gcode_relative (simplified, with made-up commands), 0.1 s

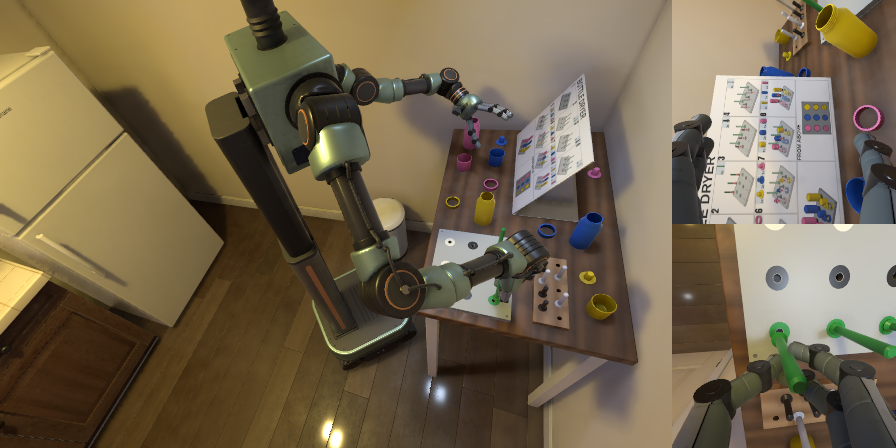R 350 -478 111, 5 12 -99, 65 75 12, 0, tips 0 -8 144, 12 12 147, -12 -1 143. L 640 -38 215, 16 -88 -44, -35 36 -86, 126, tips 0 75 145, 12 -74 147, -12 -74 147. Base. Camera -36 -755 994, 7 63 -77, 90 -37 -23

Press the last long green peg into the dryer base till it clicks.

T1 G91 G1 X-1.4 Y0.1 Z-2.5 A0.4 B-0.7 C0.0 S0.0
